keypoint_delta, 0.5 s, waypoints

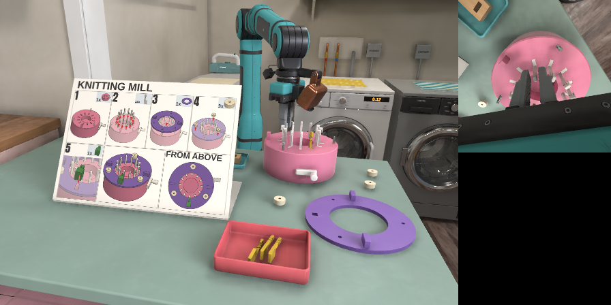R 164 271 959, 0 100 0, 66 0 75, 14. Camera 399, 0 35 94, 100 -1 0

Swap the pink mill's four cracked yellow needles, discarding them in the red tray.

R501482500
